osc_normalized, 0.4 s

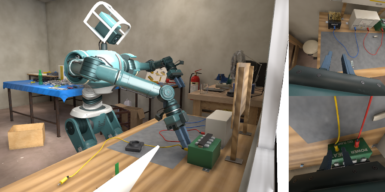R 655 -229 63, 47 -2 -88, 1 100 -1, 30. L 415 326 216, 62 -17 -77, -27 -96 0, 30. Base. Camera 903 -958 375, -51 84 -17, 85 52 2

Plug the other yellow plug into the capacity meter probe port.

[-0.230, -0.167, 0.275, -0.004, -0.044, -0.186, 0.46, 0.000, 0.000, 0.000, 0.000, 0.000, 0.000, 0.46, 0.000, 0.000, 0.000]
